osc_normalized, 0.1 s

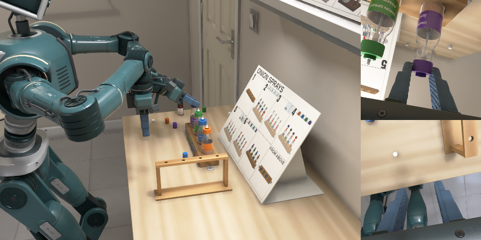R 362 -233 1029, 0 0 -100, 0 -100 0, 39. L 562 25 984, 80 12 -59, -15 99 0, 26. Base. Camera 301 -1313 1575, 14 89 -44, 98 -17 -4

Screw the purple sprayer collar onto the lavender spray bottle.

[0.000, 0.000, 0.000, 0.000, 0.000, 0.000, 0.30, 0.001, 0.001, -0.017, 0.000, 0.000, 0.000, 0.99, 0.000, 0.000, 0.000]
